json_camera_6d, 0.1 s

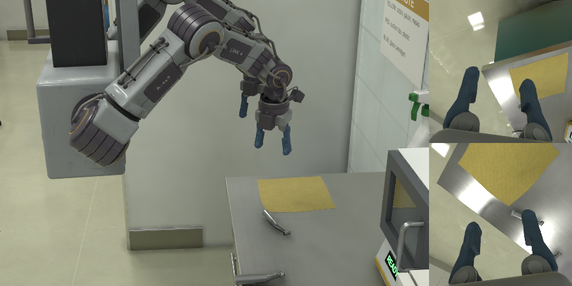R 134 5 1487, 2 87 49, 87 22 -44, 55. L 107 -74 1686, -1 94 33, 87 18 -47, 55. Base. Camera 773, -1 -91 -41
{"right": {"position": [0.134, 0.005, 1.487], "rotation": [0.495, -0.432, 0.754, 0.869, 0.223, -0.442], "gripper": 0.055}, "left": {"position": [0.107, -0.074, 1.686], "rotation": [0.501, -0.282, 0.818, 0.865, 0.178, -0.469], "gripper": 0.055}, "base": [0.000, 0.000, 0.000]}

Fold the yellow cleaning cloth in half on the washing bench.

{"right": {"position": [0.158, 0.030, 1.488], "rotation": [0.310, -0.485, 0.818, 0.950, 0.136, -0.280], "gripper": 0.055}, "left": {"position": [0.135, -0.046, 1.671], "rotation": [0.320, -0.297, 0.900, 0.948, 0.097, -0.305], "gripper": 0.055}, "base": [0.000, 0.000, 0.000]}
